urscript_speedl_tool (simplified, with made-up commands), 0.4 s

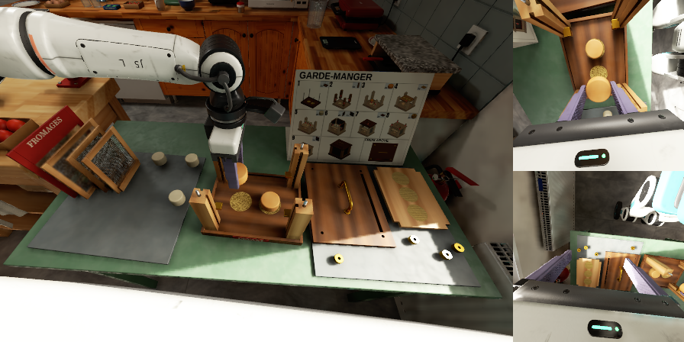R 421 207 74, 0 100 0, -99 0 10, 128. L -51 383 286, 0 100 0, -11 0 -99, 57. Base. Head 6 53. Camera 545, 0 80 61, 100 0 0

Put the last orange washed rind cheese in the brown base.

right: speedl(in_tool([0.000, 0.000, 0.000, 0.00, 0.00, 0.00]), a=5)
right: rq_move(0)
left: speedl(in_tool([0.006, 0.001, 0.123, 0.00, 0.00, 0.00]), a=5)
left: rq_move(146)
set_base([0.000, 0.000, 0.000])
set_head([0.00, 0.00])
